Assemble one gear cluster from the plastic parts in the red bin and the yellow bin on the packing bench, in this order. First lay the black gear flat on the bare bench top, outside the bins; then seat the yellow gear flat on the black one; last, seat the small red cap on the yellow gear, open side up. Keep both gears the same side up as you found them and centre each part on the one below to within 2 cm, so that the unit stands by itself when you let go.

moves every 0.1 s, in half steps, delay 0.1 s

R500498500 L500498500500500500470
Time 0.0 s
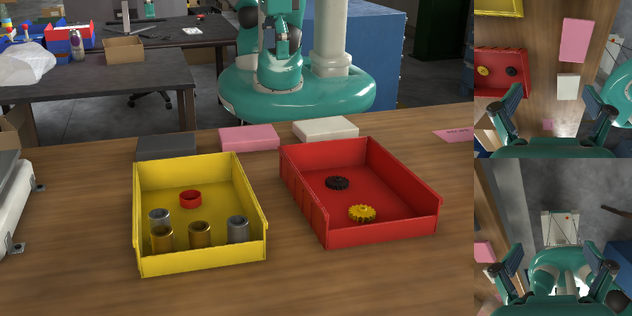C525 R437553612500600500483500598096e478500672 L520560506500600500482500598096e539490575

L508504490
L520516471
L535532451
R502496499 L544542436
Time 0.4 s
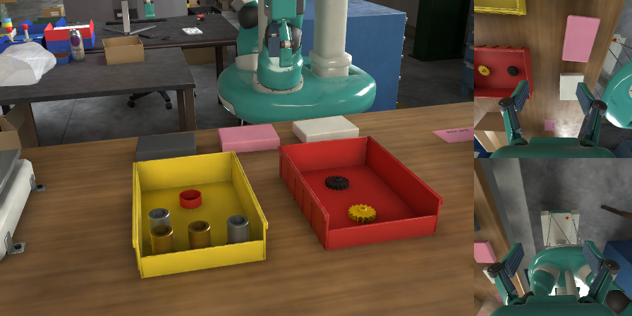C525 R437553612500600500483500598096e478500671 L524564500500600500482500598066e538492569

L550548431
L549552429
L548556432
L548558432
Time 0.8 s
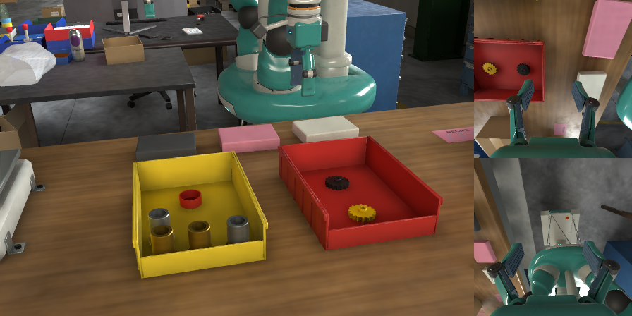C525 R437553612500600500483500598096e478500672 L534576485500600501482499598066e537499555

L547560435
L544564436
L541570440
L537574446
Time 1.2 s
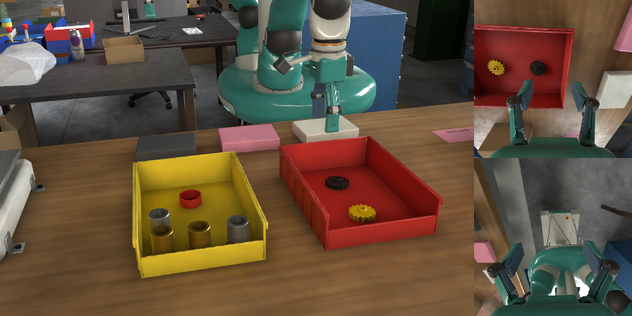C525 R437553612500600500483500598096e478500672 L544591472500600501482499598066e540512540

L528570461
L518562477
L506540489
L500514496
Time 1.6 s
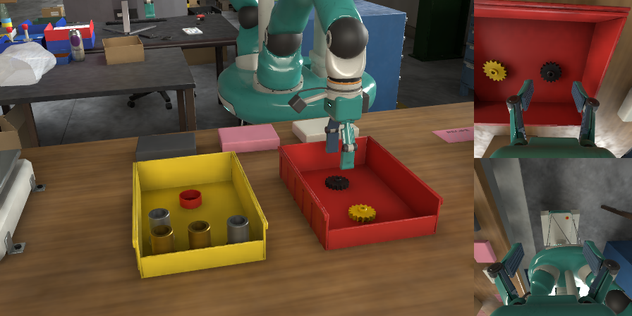C525 R437553612500600500483500598096e478500672 L548604465500600500482500598066e542521532

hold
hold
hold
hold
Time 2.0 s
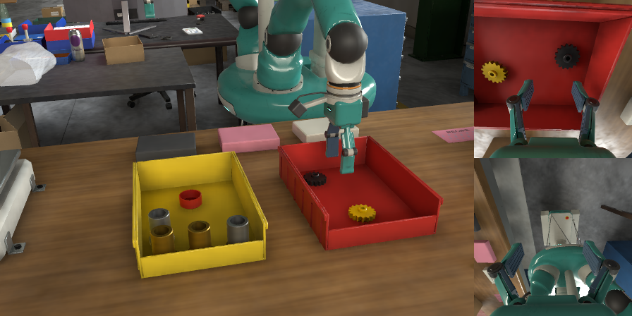C525 R437553612500600500483500598096e478500672 L548605465500600500482500598066e542521532

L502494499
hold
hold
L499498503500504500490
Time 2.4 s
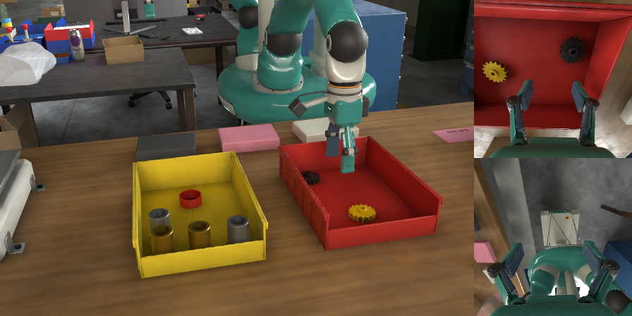C525 R437553612500600500483500598096e478500671 L548604465500600500482500598066e542521532

L487498506500524504500
L476500511500548509500
L471502513500562511500
L471502513501566513500
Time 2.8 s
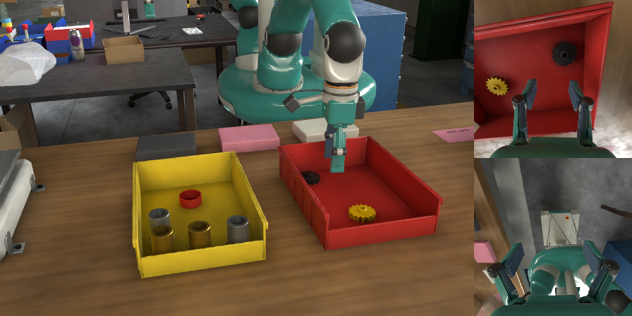C525 R437553612500600500483500598096e478500671 L544605467495600501513500599056e541520533

L472500511504568514500
L470502511505566511500
L468502512504554509500
L469502514503538507500
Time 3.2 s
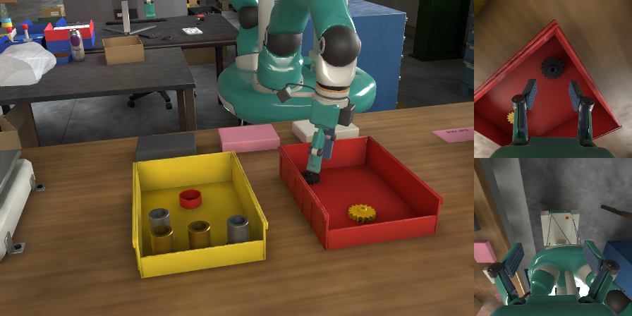C525 R437553612500600500483500598096e478500672 L537606470489599508557500582056e540521532

L482500508502520504500
hold
L500496500
hold
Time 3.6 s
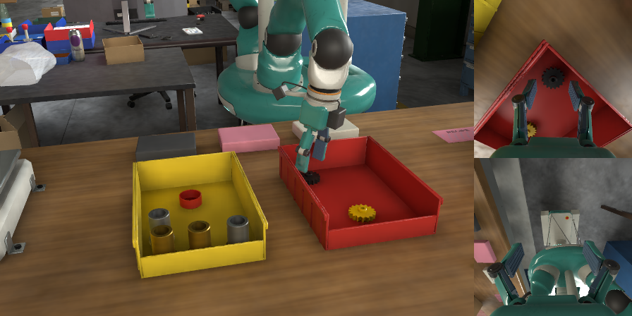C525 R437553612500600500483500598096e478500672 L535606471488599509564500577056e539521532

L501500502500500500500
L503516501
L502534499
L499536498
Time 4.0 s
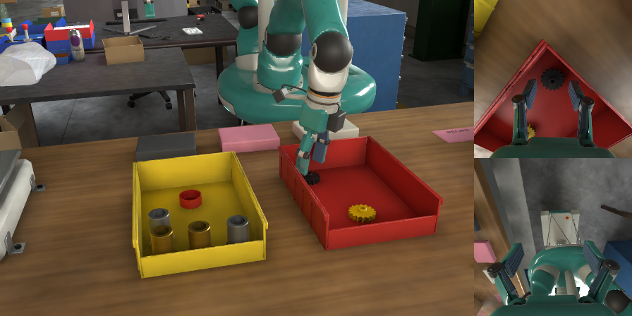C525 R437553612500600500483500598096e478500672 L535610471488599510564500577056e539523531

L500526500
L500510500
hold
hold
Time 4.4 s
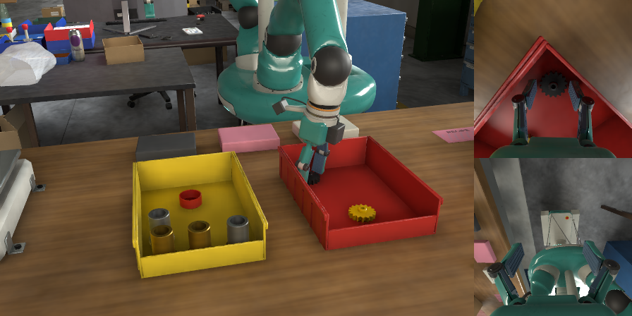C525 R437553612500600500483500598096e478500672 L535614471488599510564500577056e539525530

L500498500500500500484
hold
hold
hold
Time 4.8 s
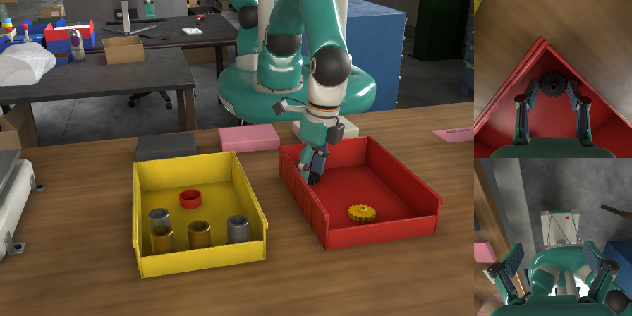C525 R437553612500600500483500598096e478500672 L535614471488599510564500577045e539525530

hold
hold
hold
hold
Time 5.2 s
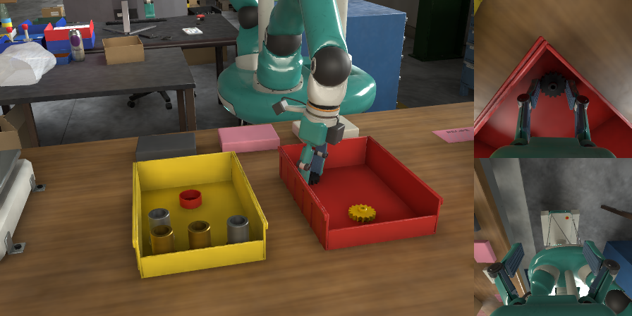C525 R437553612500600500483500598096e478500672 L535614471488599510564500577045e539525530

L502474499
L502448499
L498424501
L491414504500498500500
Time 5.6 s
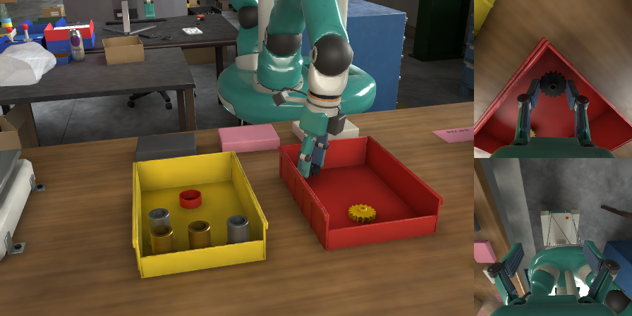C525 R437553612500600500483500598096e478500671 L534605471488599509564501577045e539521532

L470422520502482499500
L447440539502462499500
L433466555501446502500
L426492560501436502500
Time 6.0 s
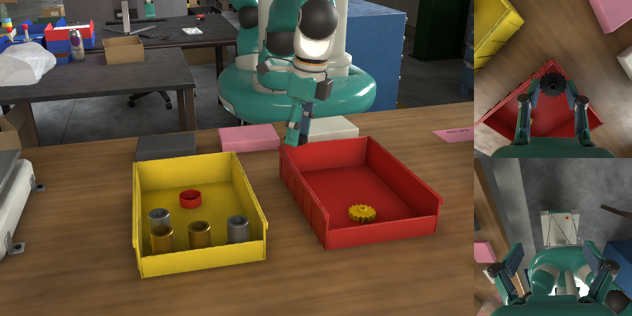C525 R437553612500600500483500598096e478500671 L524593478486599506542500591045e536509542

L427520557501430502500
L435544549500428500500
L450564540500432500500
L465574529501442502500
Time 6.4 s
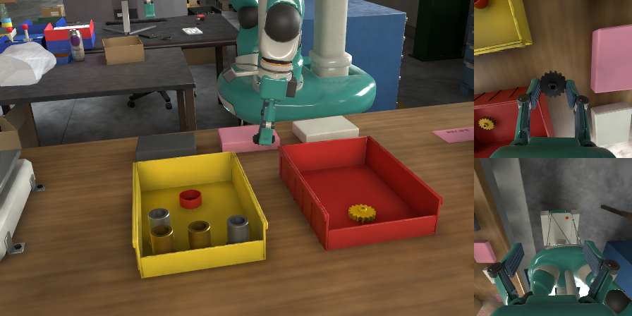C525 R437553613500600500483500598096e478500671 L510602489485599498491501600045e533504548

L479566516501464502500
L490550507500484500500
L499532503500494500500
L501518502
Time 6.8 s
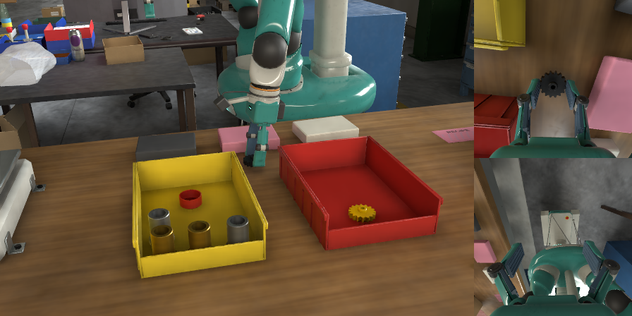C525 R437553612500600500483500598096e478500672 L507614491485599496474500597045e531507544

L503506501
hold
hold
L500498500
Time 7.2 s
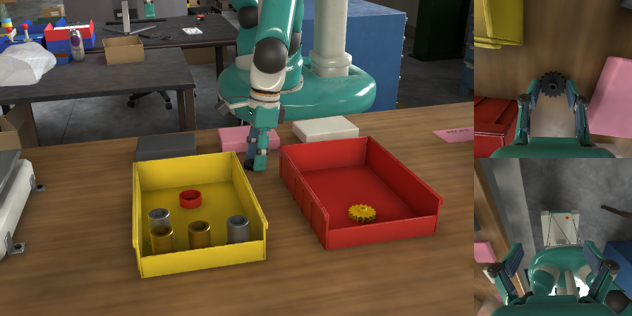C525 R437553612500600500483500598096e478500672 L507615491485599496474500597045e531508544

L500498500500500500521
hold
hold
hold
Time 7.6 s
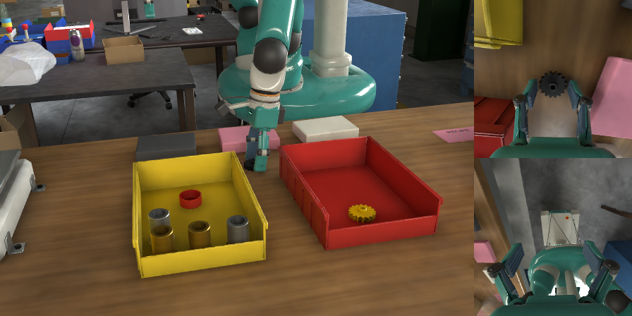C525 R437553612500600500483500598096e478500671 L507616491485599496474500597065e531508543

hold
hold
hold
hold
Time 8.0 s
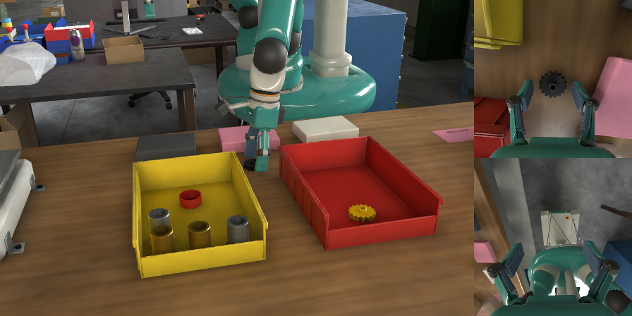C525 R437553612500600500483500598096e478500671 L507616491485599496474500597066e531508543

L502472499500498500500
L505444496500492500500
L513420485499482503500
L522410475499474503500
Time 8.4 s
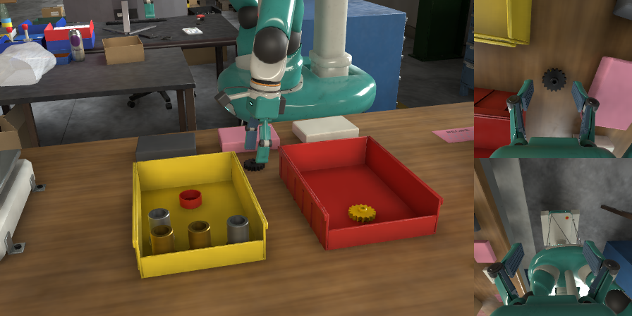C525 R437553612500600500483500598096e478500671 L508606490485599494467500594066e533504548

L536418458499468503500
L547434444499464503500
L557456432499460503500
L563476425499456503500
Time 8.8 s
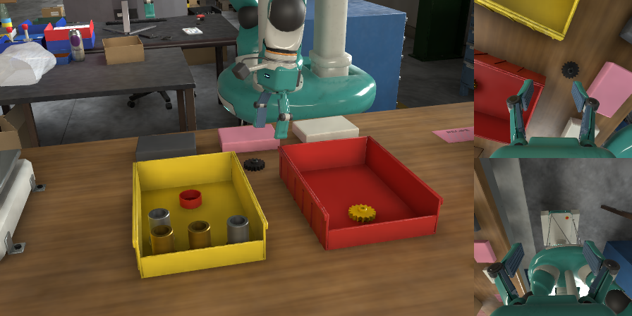C525 R437553612500600500483500598096e478500671 L518591478485598489443500582066e535503549

L566492422499454503500
L566504422498456501500
L564514423496456502500
L562522424496456502500
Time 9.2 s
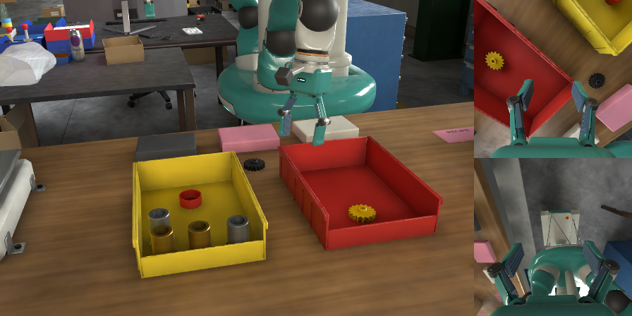C525 R437553612500600500483500598096e478500672 L532592461488598484419500559066e538512539

L563528425496456500500
L561532426496458500500
L559538427496462500500
L556542431496468500500
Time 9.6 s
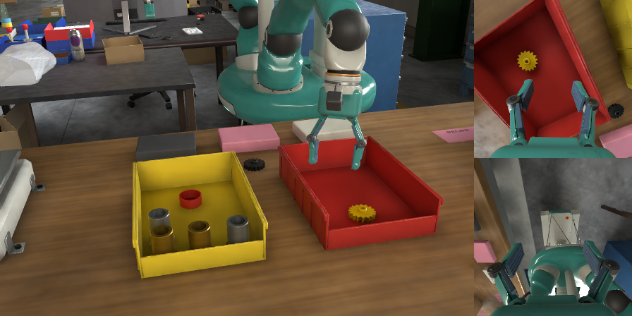C525 R437553612500600500483500598096e478500672 L545599445493597479405500530066e542528528

L546538442496474500500
L535530456497482499500
L518516477497492499500
hold
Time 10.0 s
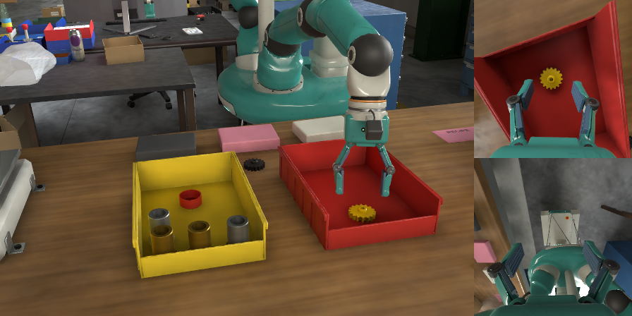C525 R437553612500600500483500598096e478500672 L553606436496597477401500517066e545545521

hold
hold
L501518497500500500500
L501538497
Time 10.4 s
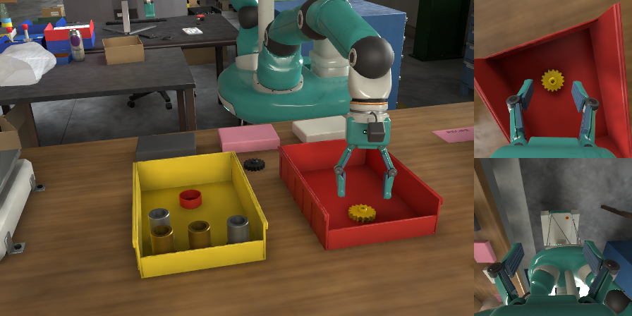C525 R437553612500600500483500598096e478500672 L553608436496597476401500517066e545545521

L499538498
L500524500
L500512500
hold
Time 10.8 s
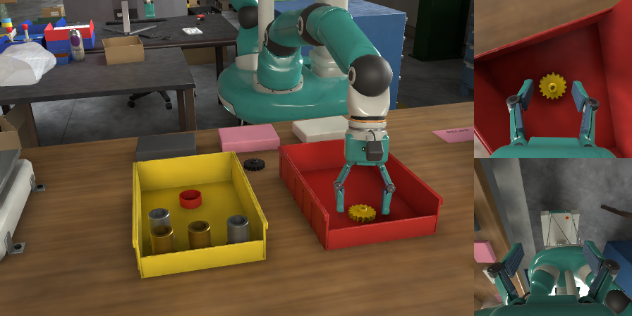C525 R437553612500600500483500598096e478500671 L553614436496597476401500517066e545548520

hold
L501496502500500500474
hold
L500496500
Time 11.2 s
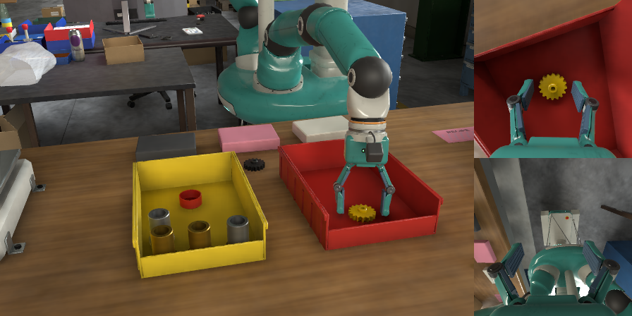C525 R437553612500600500483500598096e478500671 L553614436496597476401500517058e545548520

hold
hold
hold
hold
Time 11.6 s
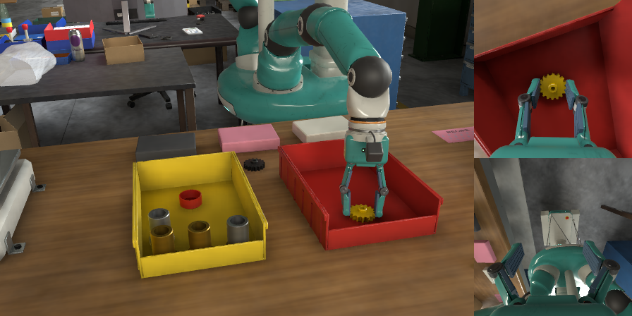C525 R437553612500600500483500598096e478500671 L553614436496597476401500517043e545548520

hold
L496474506
L489450514
L475434531
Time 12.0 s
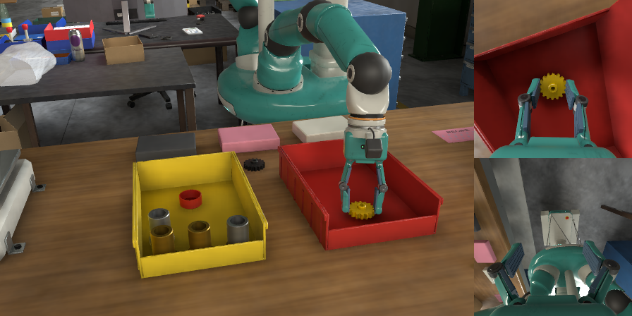C525 R437553612500600500483500598096e478500671 L552610437496597476401500517043e544543521

L460432551
L449436562
L444446569
L441458573
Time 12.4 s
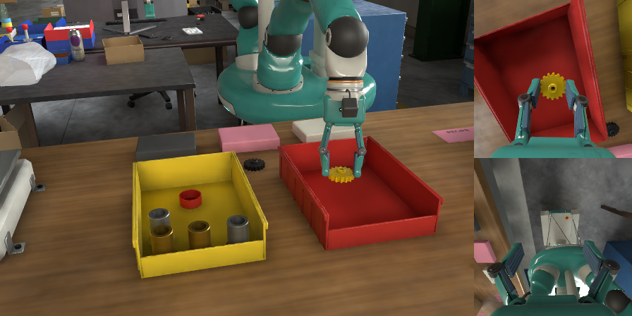C525 R437553612500600500483500598096e478500671 L541597449496597475401501517043e540520533

L440464576
L438472576
L436478577
L436486577
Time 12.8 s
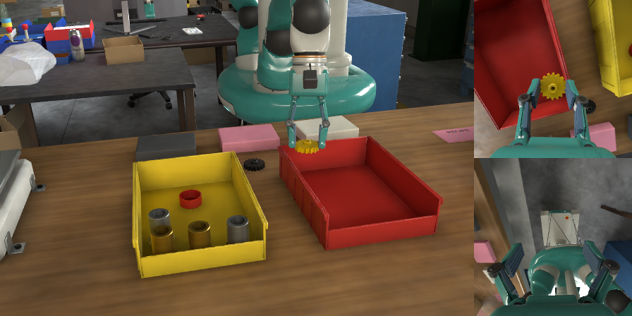C525 R437553612500600500483500598096e478500671 L528591466496597475401501517043e536506546

L436494577
L436506577
L438518576
L444536569
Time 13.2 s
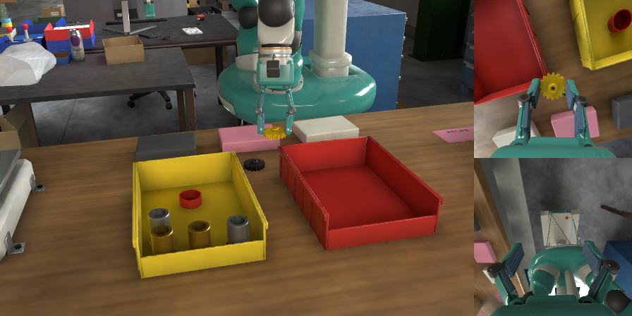C525 R437553612500600500483500598096e478500671 L513593483497597476401501517043e534498556

L453554556
L470560536
L486552517
L495530509
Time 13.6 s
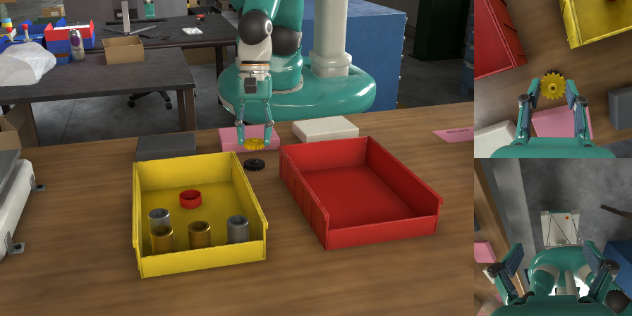C525 R437553612500600500483500598096e478500672 L506605491496597476401500517043e531500554

hold
hold
hold
L504512498
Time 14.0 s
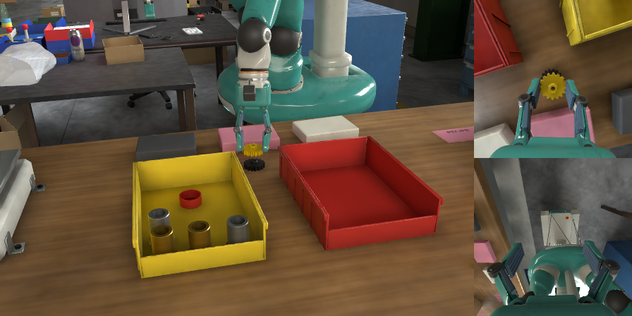C525 R437553612500600500483500598096e478500672 L506606492496597476401500517043e531500553

L504526498
L502526499
L500516500
L500506500
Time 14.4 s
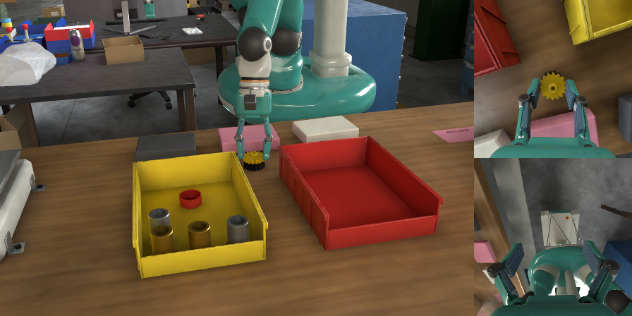C525 R437553612500600500483500598096e478500672 L506612492496597476401500517043e530503550

hold
hold
L502498499500500500523
hold
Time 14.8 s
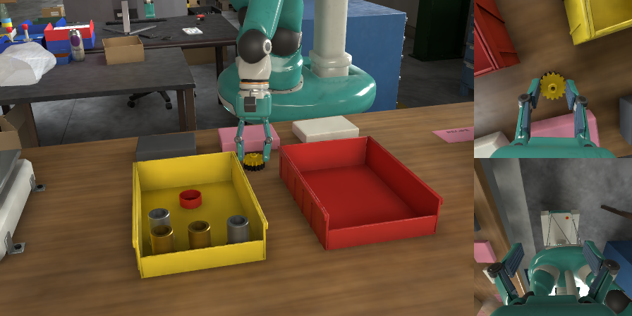C525 R437553612500600500483500598096e478500671 L506612492496597476401500517043e530503550

hold
hold
hold
L501496502
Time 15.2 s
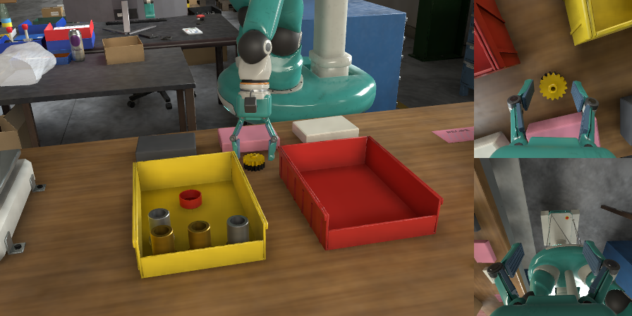C525 R437553612500600500483500598096e478500671 L506612492496597476401500517066e530503550

hold
hold
hold
L496468495
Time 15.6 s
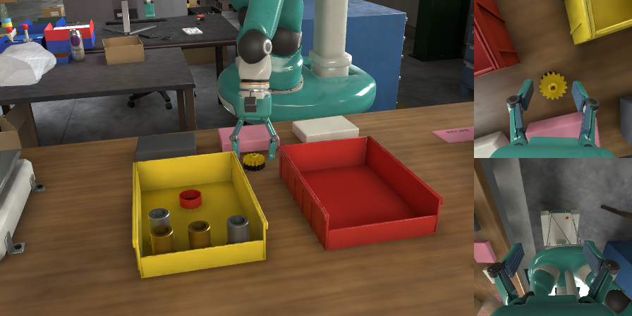C525 R437553612500600500483500598096e478500671 L506612492496597476401500517066e530503550

L490440487
L474426468503500501500
L458428446506500499500
L444446429506500499500
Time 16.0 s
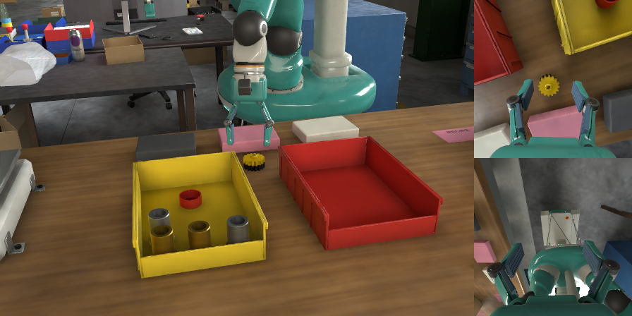C525 R437553613500600500483500598096e478500672 L501598485496597478401500517066e529501551

L435468420506500499500
L433488414506500499500
L434504413506500499500
L438520421505500498500
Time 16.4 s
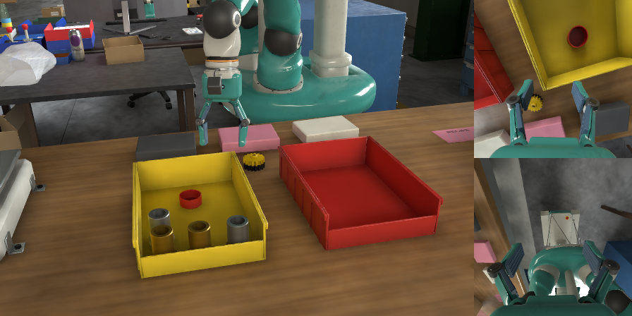C525 R437553612500600500483500598096e478499672 L487595467497599483401500517066e519515538

L443532427504500498500
L453540440
L466546454501500502500
L481532473
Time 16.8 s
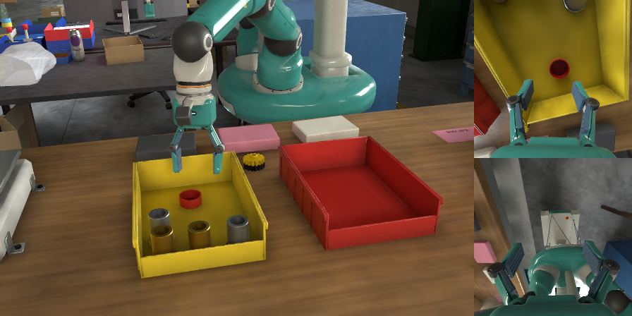C525 R437553612500600500483500598096e478500672 L476604454498599486401500517066e508538527

L493512490
hold
hold
L495518498
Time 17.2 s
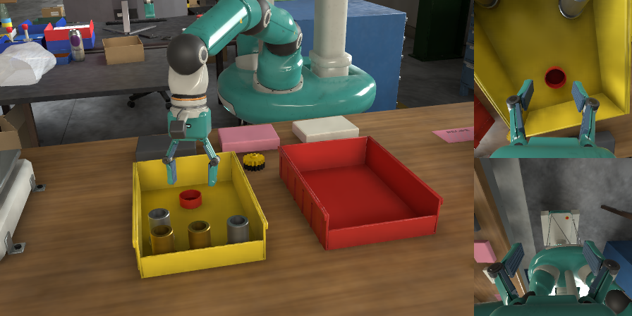C525 R437553613500600500483500598096e478500672 L475605453497599486401500517066e507541526

L489538496
L492538497
L499526498
L503512501
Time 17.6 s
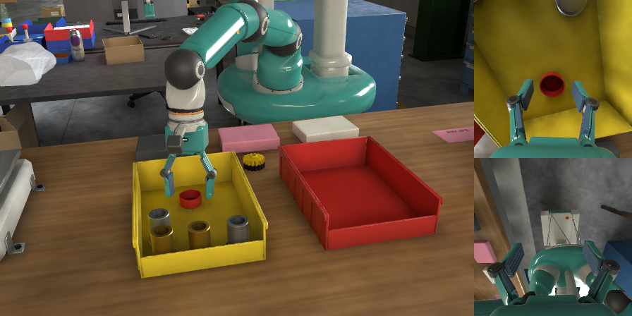C525 R437553612500600500483500598096e478500671 L474613452498599486401500517066e506545525

L500502500
hold
L500496500500500500471
hold
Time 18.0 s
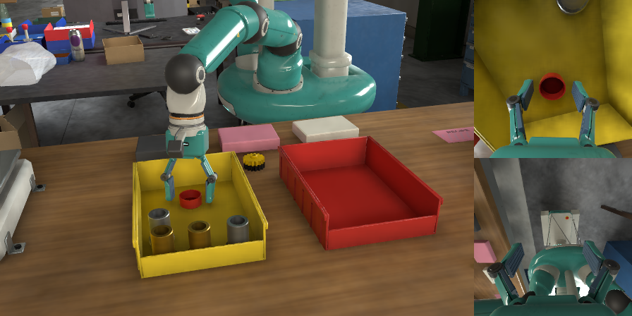C525 R437553612500600500483500598096e478500671 L474614452497599486401500517066e506546525

hold
hold
hold
hold
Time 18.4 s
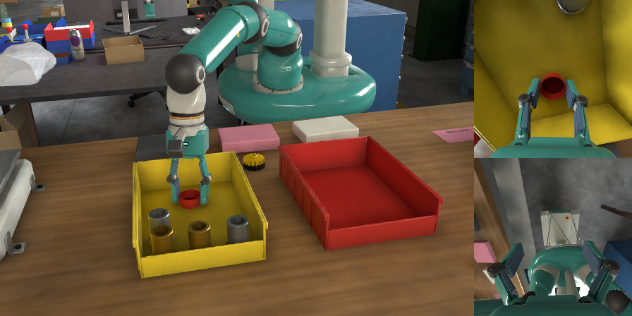C525 R437553612500600500483500598096e478500671 L474614452497599486401500517043e506546525

hold
L501498502500500500494
hold
hold
L502498499
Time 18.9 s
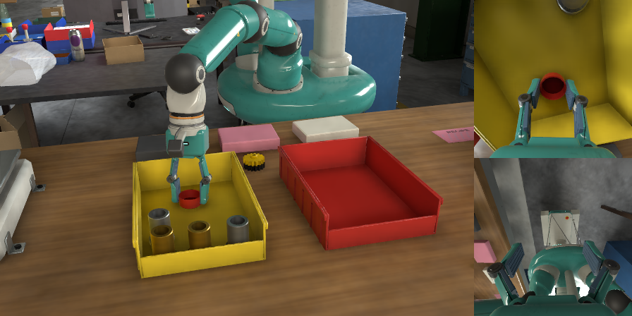C525 R437553612500600500483500598096e478500671 L474614452498599486401500517043e506545525

hold
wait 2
L503474503
L508450507
L519428522
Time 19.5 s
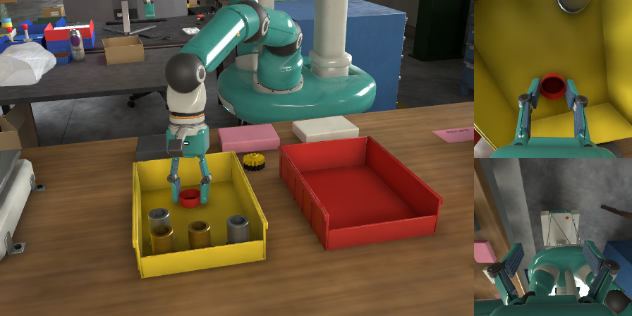C525 R437553612500600500483500598096e478500671 L474611452498599486401500517043e506542526

L531422539
L544428553
L552444562502500499500
L558460570
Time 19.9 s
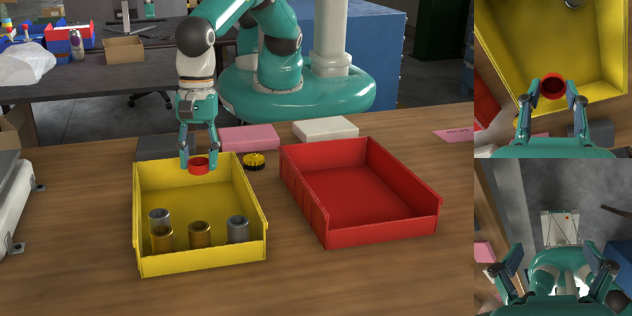C525 R437553612500600500483500598096e478500671 L481596462497599485401500517043e516521535

L562474573
L563488577
L563502577
L561520571
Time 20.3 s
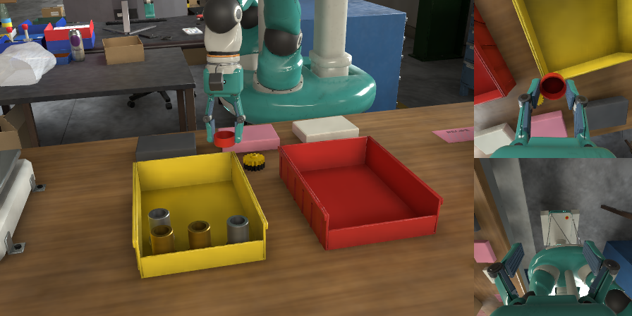C525 R437553612500600500483500598096e478500671 L495592478497599485401500517043e526505547

L556534565
L540542550
L526540532
L514522516
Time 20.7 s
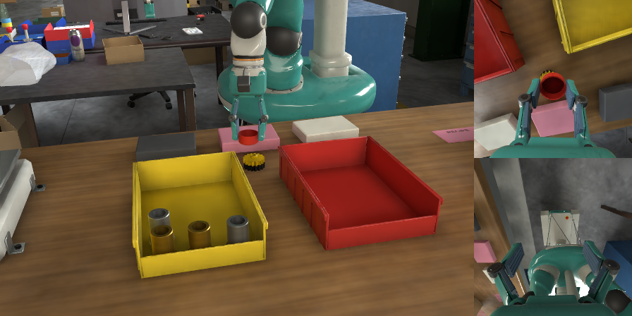C525 R437553612500600500483500598096e478500671 L505600490497599486401500517043e531501552

L505506506
hold
L500496500
L500498500
